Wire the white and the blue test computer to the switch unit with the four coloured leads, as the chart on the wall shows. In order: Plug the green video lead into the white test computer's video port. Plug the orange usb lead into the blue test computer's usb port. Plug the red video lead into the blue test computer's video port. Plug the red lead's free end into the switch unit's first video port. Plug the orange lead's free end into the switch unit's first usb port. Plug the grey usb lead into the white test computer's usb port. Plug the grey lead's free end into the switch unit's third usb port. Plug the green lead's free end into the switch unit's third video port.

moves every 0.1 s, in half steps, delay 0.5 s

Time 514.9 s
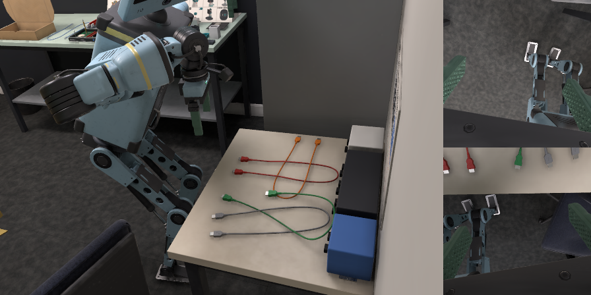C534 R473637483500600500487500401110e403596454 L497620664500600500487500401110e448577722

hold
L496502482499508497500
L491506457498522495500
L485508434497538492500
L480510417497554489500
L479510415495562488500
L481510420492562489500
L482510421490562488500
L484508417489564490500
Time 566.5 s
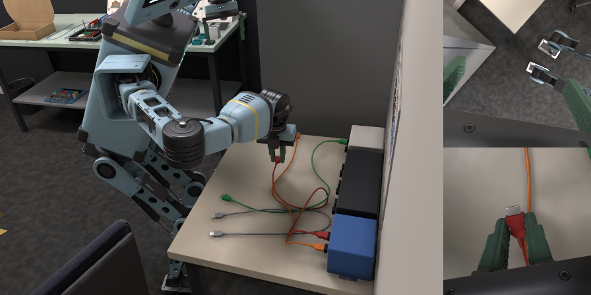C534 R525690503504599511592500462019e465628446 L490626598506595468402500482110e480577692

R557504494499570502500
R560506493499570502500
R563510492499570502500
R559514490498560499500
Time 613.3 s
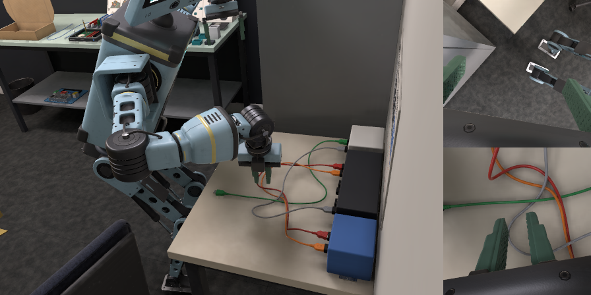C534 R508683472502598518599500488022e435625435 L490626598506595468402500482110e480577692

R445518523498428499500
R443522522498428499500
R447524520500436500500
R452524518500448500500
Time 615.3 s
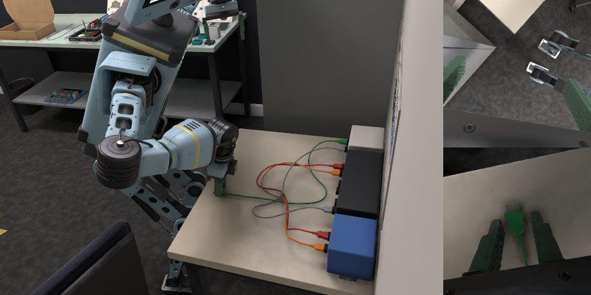C534 R477702486486599504530500595031e428629434 L490626598506595468402500482110e480577692

R499500497
hold
hold
R500498500
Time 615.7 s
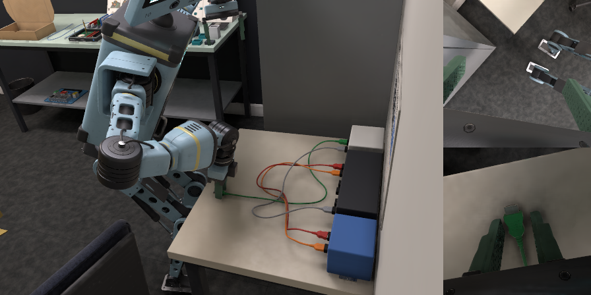C534 R477703485487599504530500595030e428629434 L490626598506595468402500482110e480577692

R501484503
R505466507500504500500
R525448522500524500500
R545438535501546498500
R559448538500562500500
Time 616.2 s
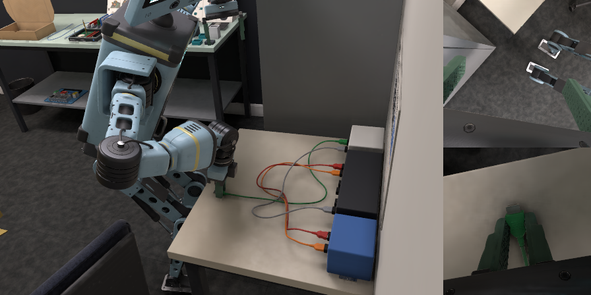C534 R477703485487599504530500595019e428629434 L490626598506595468402500482110e480577692

R566466534500568500500
R568478526498572499500
R567482519498572499500
R567482510499572497500e543494513
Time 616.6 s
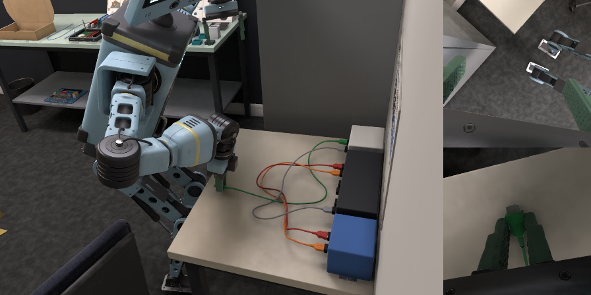C534 R479697487487599505537500593019e429629434 L490626598506595468402500482110e480577692

R565486500499572497500
R561488491498572499500
R558492488498572499500
R556494484498572499500
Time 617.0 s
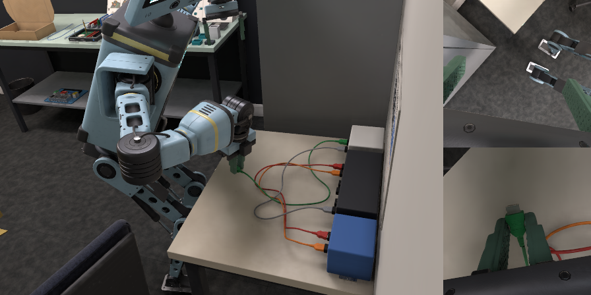C534 R493688494491599510577501564019e441629436 L490626598506595468402500482110e480577692

R555496481498572499500
R553496476497572501500e520496508
R549496471497572501500e519492507
R545498465498572499500
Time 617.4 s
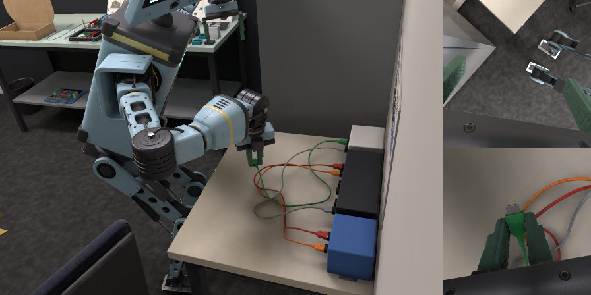C534 R507685495498599512599500515019e449629438 L490626598506595468402500482110e480577692

R541500460498572499500
R543500457499572502500
R541504456499572502500
R541508451499572502500
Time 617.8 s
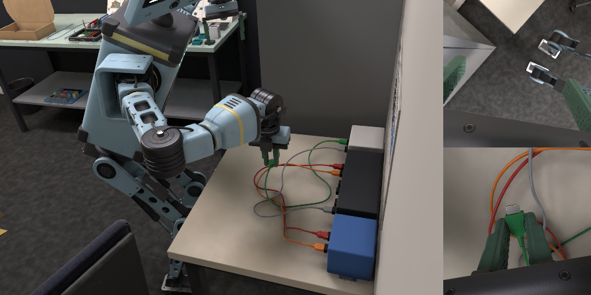C534 R519684490504599510592500462019e454629440 L490626598506595468402500482110e480577692

R543512448497570501500e518498509
R545520444499572502500
R545526444500570500500
R542532445500560500500
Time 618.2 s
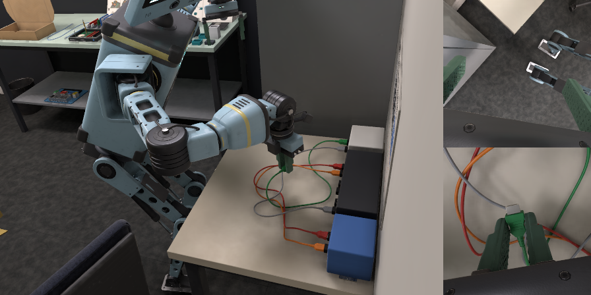C534 R528683482507600506559500419019e457629441 L490626598506595468402500482110e480577692

R541530451498546499500
R536524465498526499500
R531518480
R518510491
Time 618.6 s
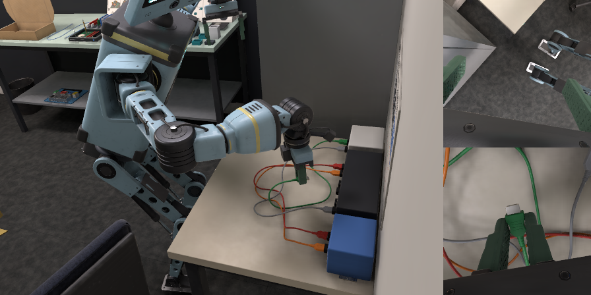C534 R538686471507600501508500400019e461629444 L490626598506595468402500482110e480577692

hold
hold
hold
hold
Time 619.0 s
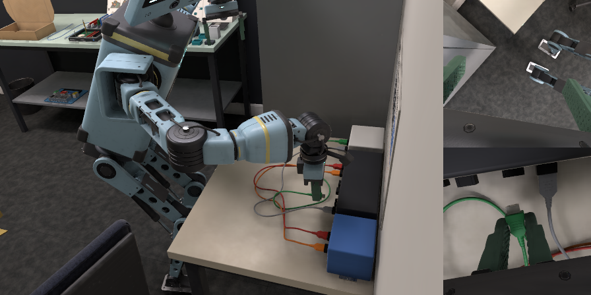C534 R546692460507600498473500404019e467632447 L490626598506595468402500482110e480577692

hold
hold
R508504497
R516506495501498498500
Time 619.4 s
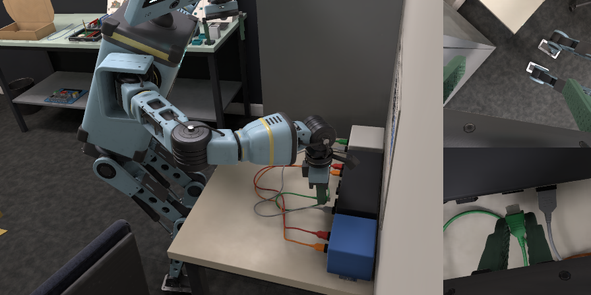C534 R548694459507600498473500404019e469633448 L490626598506595468402500482110e480577692

R516506495
R512502495
R506498497
R503494495
R502492492
R502494492498502499500
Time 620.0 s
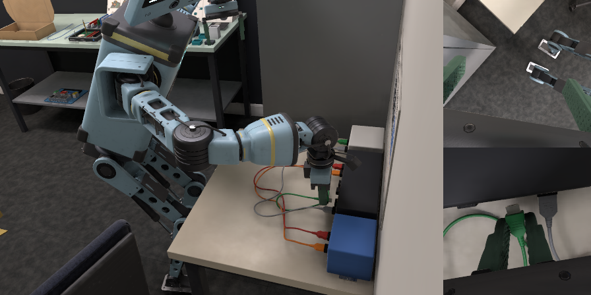C534 R550694459507600498474500404019e470633449 L490626598506595468402500482110e480577692

R509498496497508494500
R515500501495512488500
R513500500497510489500
R512500499
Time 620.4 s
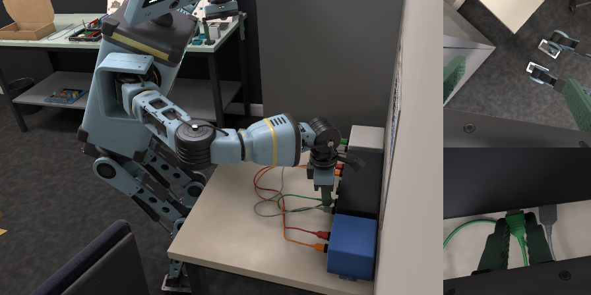C534 R552694458508600499474501403019e471633450 L490626598506595468402500482110e480577692

Re503490499
hold
hold
R513500500498500495500
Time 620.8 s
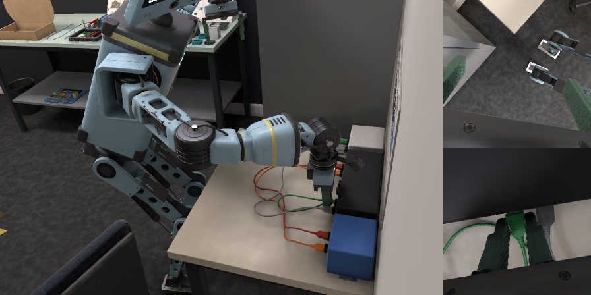C534 R552694457510599496469499405019e471633450 L489626598506595468402500482110e480577692

R516502499499502493500
R522502498499502493500
R522502496
hold
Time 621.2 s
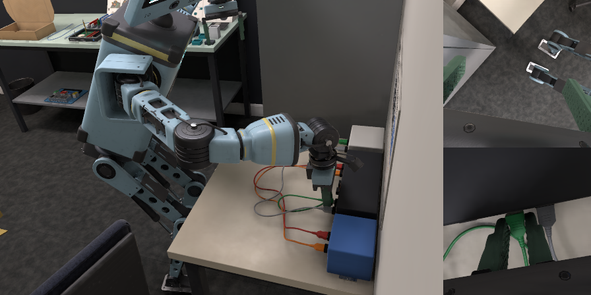C534 R552695457511599496467500405019e471632450 L489626598506595468402500482110e480577692

hold
R509500500
R503500504
R500500504
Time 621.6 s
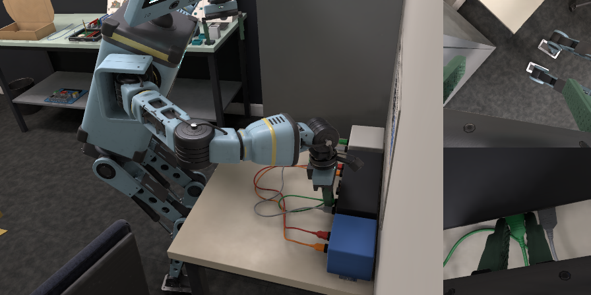C534 R553695457513599495466500406019e471632450 L489626598506595468402500482110e480577692

hold
hold
R503500504500500500514
R503500504500500500505
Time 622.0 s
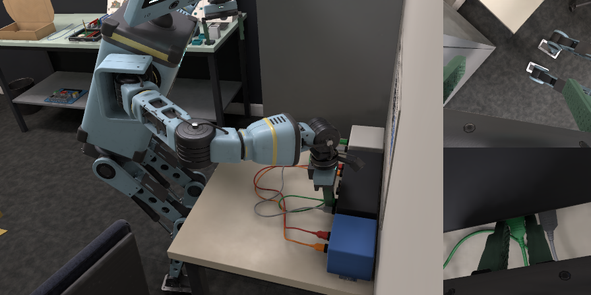C534 R554695457512599495466500406019e471632450 L489626598506595468402500482110e480577692

hold
hold
hold
hold
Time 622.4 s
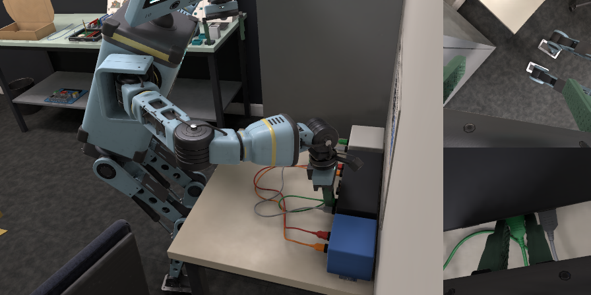C534 R554695457514599495466500406019e470632449 L490626597506595468402500482110e480577692

R499498502
R499484502
R496466503
R490434506
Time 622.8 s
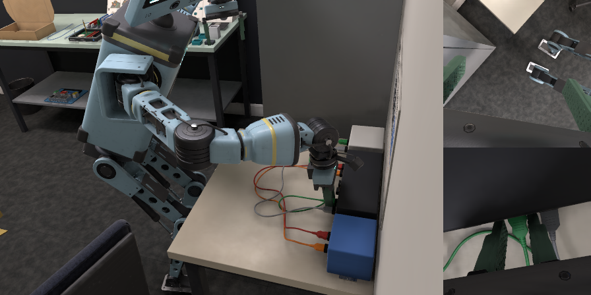C534 R554695458514599495466500406024e470632449 L490626598506595468402500482110e480577692

R480416508
R486438506
R495480502502500501500
hold
hold
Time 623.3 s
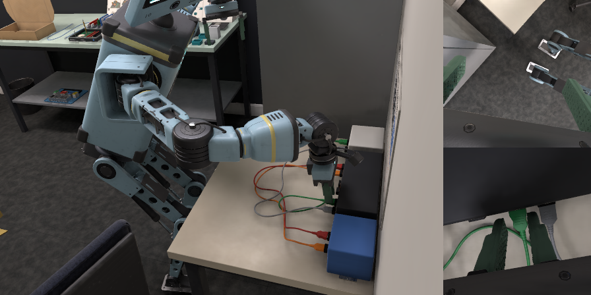C534 R553690458514599495466500406024e470631449 L490626598506595468402500482110e480577692

hold
hold
R484472510499498497540
R467444524497496494540
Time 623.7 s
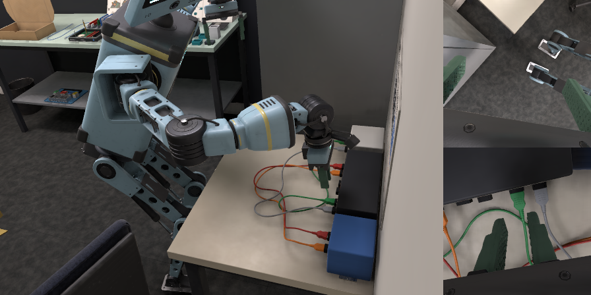C534 R551679459514599495466500406024e468627447 L490626598506595468402500482110e480577692

R455426540497496489540
R451426551497496489540e459472479
R451428556497494489540
R454434557497494489535
R453438561497494489500
